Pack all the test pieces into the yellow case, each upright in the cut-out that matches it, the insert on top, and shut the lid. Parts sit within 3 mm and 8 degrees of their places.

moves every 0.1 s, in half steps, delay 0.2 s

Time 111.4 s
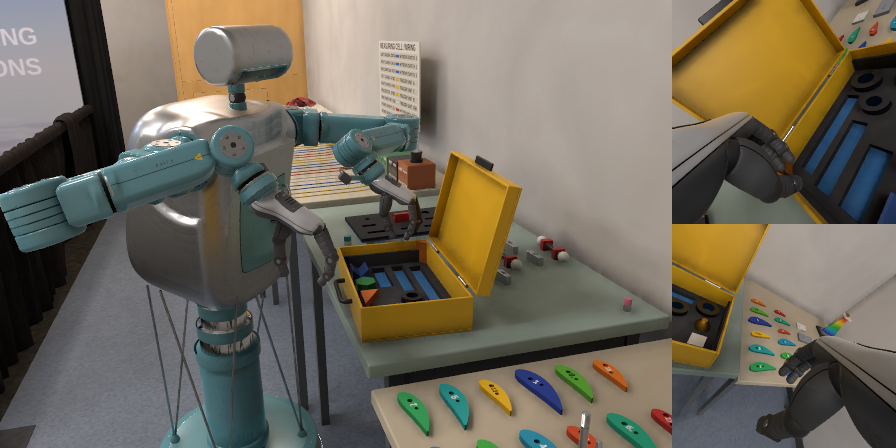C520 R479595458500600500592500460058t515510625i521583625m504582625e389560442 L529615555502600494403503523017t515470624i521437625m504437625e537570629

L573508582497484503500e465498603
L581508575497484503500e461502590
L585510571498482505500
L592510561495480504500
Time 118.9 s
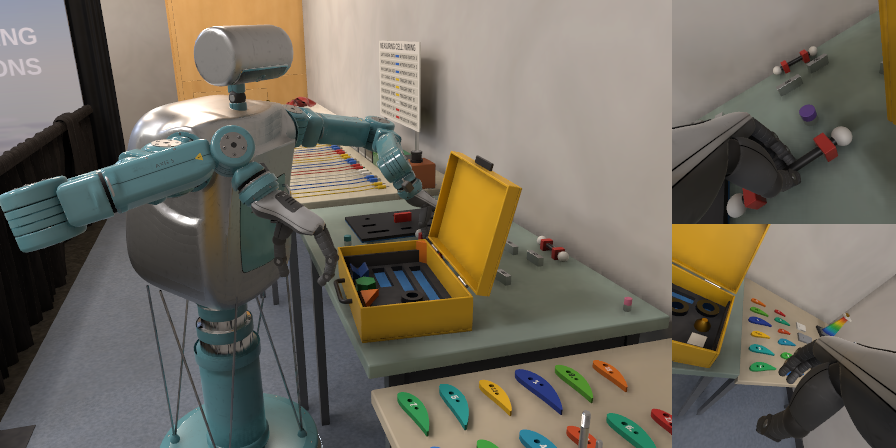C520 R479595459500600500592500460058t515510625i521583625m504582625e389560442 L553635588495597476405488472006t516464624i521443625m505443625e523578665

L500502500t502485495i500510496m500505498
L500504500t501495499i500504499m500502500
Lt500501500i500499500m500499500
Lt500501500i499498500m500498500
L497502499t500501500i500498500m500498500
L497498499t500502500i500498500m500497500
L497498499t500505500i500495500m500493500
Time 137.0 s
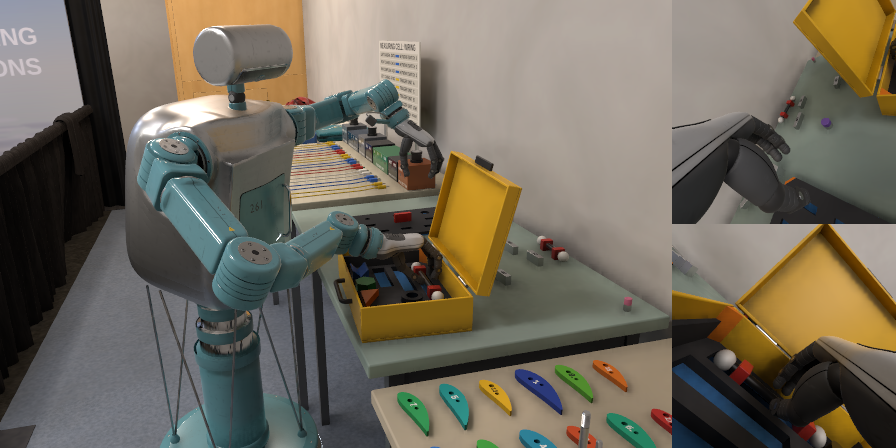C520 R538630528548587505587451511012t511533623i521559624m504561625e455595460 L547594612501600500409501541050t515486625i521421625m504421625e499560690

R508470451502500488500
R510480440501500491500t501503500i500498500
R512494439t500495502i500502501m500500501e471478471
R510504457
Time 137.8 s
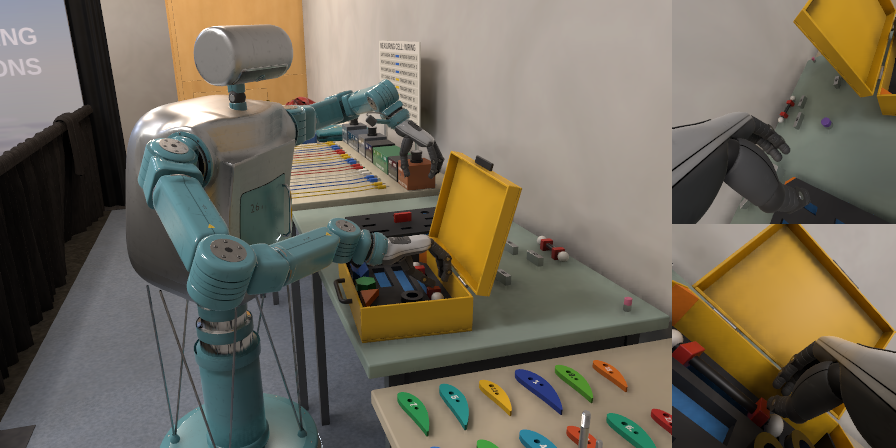C520 R541626513555583507583445510012t515534624i521560625m504561625e447591452 L547594612500600499409501541050t515486625i521421625m504421625e499560690

R500500500
Rt500497500
hold
Rt500497500
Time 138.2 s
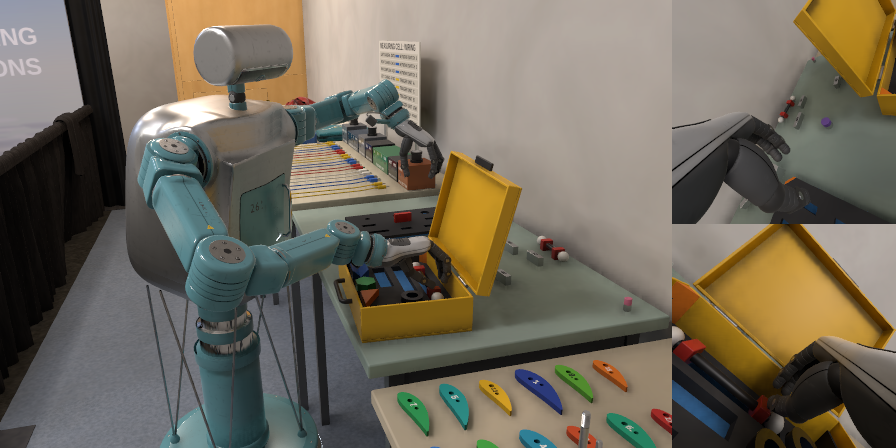C520 R541626513555583507583445510010t515535624i521560625m504560625e447591452 L547595612500600499409501541050t515486625i521421625m504421625e499560690

Rt500497501
hold
R499496507
R493490516501500497500
R486474514
R481456506t500501500
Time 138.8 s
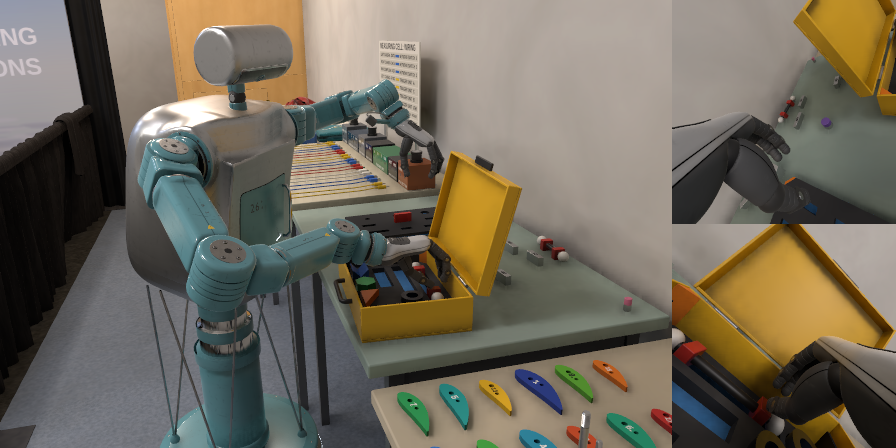C520 R541625514555583507583445510013t515532625i521560625m504560625e447591452 L547595612500600500409501541050t515486625i521421625m504421625e499560690

R479452502
R479462502
R487478501
hold
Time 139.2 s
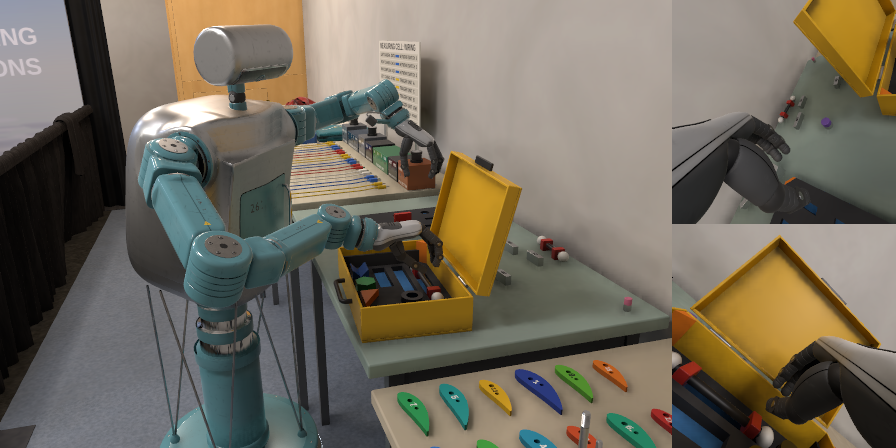C520 R537617516556583507582444510013t515533625i521561625m504561625e446588451 L547594612500600499409501541050t515486625i521421625m504421625e499560690

hold
R500500500
hold
R497498499t500496500i500504500m500504500 L502500499t500494500i500504500m500504500
R495496493499500503500t500491500i500510500m500510500 L507502497500498500500t500488500i500510500m500510500
R488492487500500504500t500486500i500514500m500515500e494480490 L514506492497496499500t500487500i500512500m500512500
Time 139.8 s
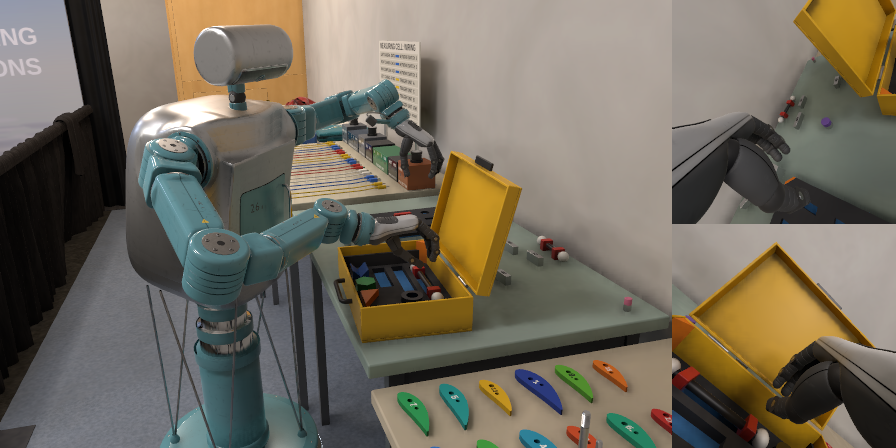C520 R536615516556583507582444510013t515533625i521561625m504561625e446587450 L547595612500600500409501541050t515486625i521421625m504421625e499560690

R481482480500502506500t500485500i500515500m500515500e487472484 L525512487497494497500t500488500i500512500m500512500
R473472472501506508500e479466481 L535516481497492497500t500497499i500503499m500501499
R467460462499512509500 L548522474496488495500i500501500m500501500
R461448451500514511500 L560526467496486491500t500499500i500501500m500501500
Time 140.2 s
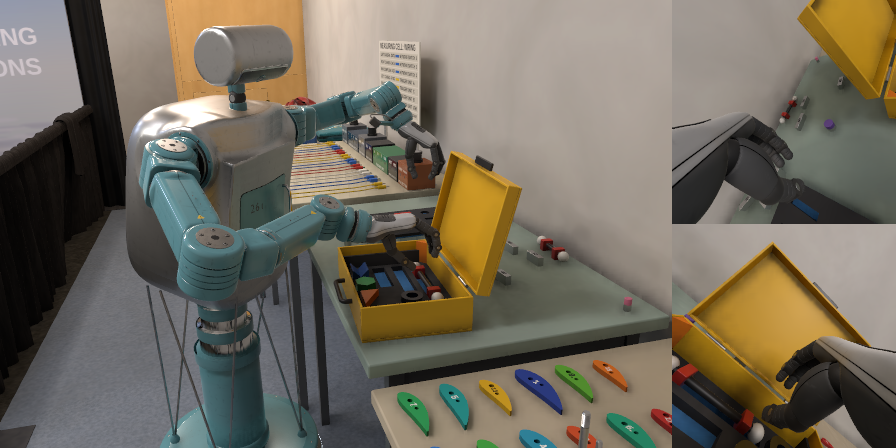C520 R534614514554584507583446510035t515522625i521572625m504573626e444584448 L550595611501600498408502539028t516474625i521431626m504431625e501561688

R456440445499516513500 L572530460498484490500t500492498i500506499m500504499
R449436439500518515500 L579530457498484490500t501484496i500511497m500506498
R441440436501516517500 L584534457498484490500t499499500i500502500m500503500
R436448433502514521500 L586536458497482488500t500501501i500499501m500500501
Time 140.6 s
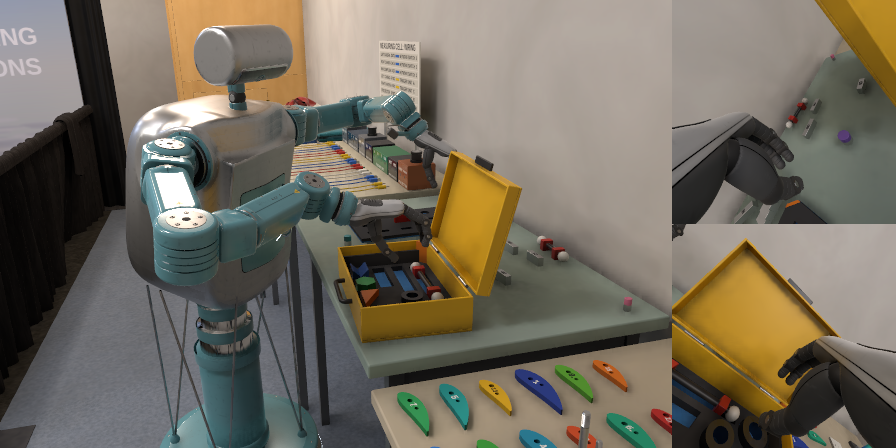C520 R525603503547588502588453501050t515514625i521580625m504580625e436574443 L563601603506600496405507529020t516470624i521436625m504435625e511564681

R431462431504514524500e420450485 L586536458497482488500t499508503i500495502e548520439
R426476431502516527500e418460490 L586538456500482489500t500499500i500501500m500501500
R425490427502518527500e419474499 L585536454500482489500t500502500i500499500m500501500
R428500424504522526500 L583536455500480489500t500501500
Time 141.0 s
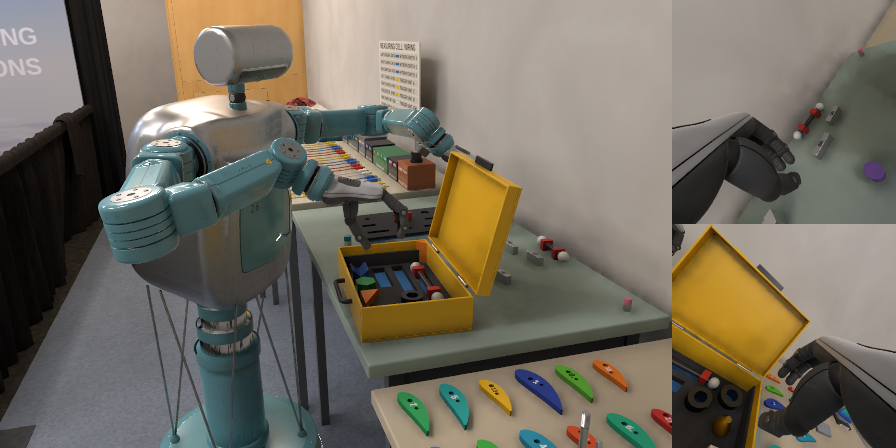C520 R511592489534594498593466490050t515514625i521580625m504580625e421563439 L581609594513599496402514517014t515467624i521439625m504437625e523569669

R433510422504526524500 L582536453499480487500
R438516422502528521500 L583534451501482487500
R442516429503526518500 L583530451502482488500
R448512441504520516500 L580526452502484488500
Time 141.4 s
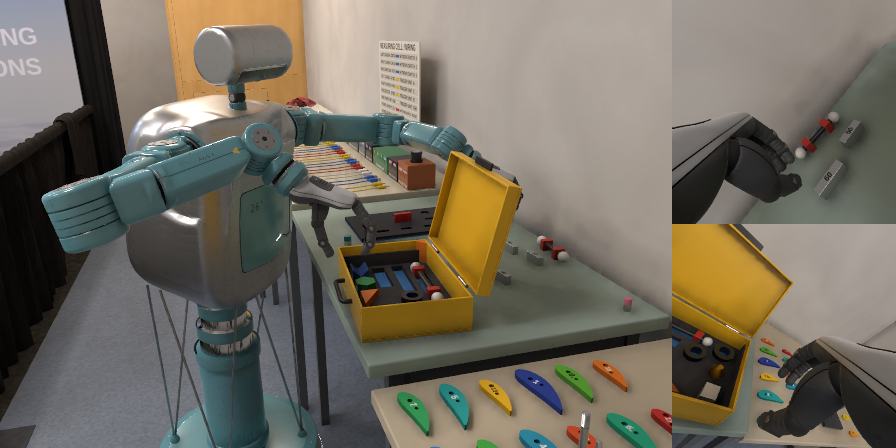C520 R495592473516599497595484475050t515514625i521580625m504580625e404560439 L599616585520598498402520503015t515468624i521438625m504438625e531573652

R455508458503512514500 L571522458502486488500e514510408
R463504474505506511500 L559522465500490489500e508506419
R474500485503504507500 L544524475501494491500
R484498493502502504500 L528526484500496496500
